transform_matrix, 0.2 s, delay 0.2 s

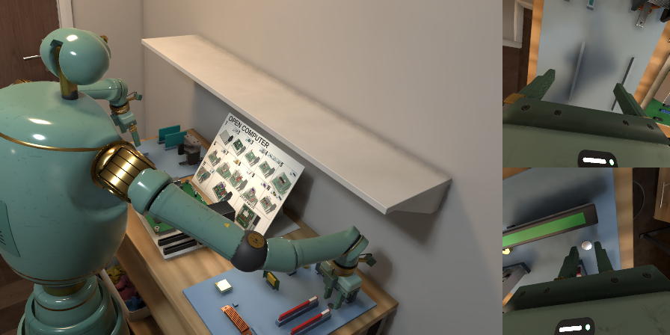R 444 -639 36, 0 0 -100, -27 -96 0, 30. L 468 319 123, 25 -4 -97, -17 -98 0, 110. Base. Camera -404 -942 964, 68 51 -53, 66 -75 11
right matrix: 0.962 -0.274 0.001 0.444 -0.274 -0.962 -0.001 -0.639 0.001 0.001 -1.000 0.036; gripper: 0.030
left matrix: 0.952 -0.174 0.250 0.468 -0.168 -0.985 -0.045 0.319 0.254 0.000 -0.967 0.123; gripper: 0.110
base: 0.000 0.000 0.000

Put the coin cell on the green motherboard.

right matrix: 0.962 -0.273 0.001 0.444 -0.273 -0.962 -0.001 -0.638 0.002 0.001 -1.000 0.027
left matrix: 0.952 -0.174 0.250 0.468 -0.168 -0.985 -0.045 0.319 0.254 0.001 -0.967 0.123
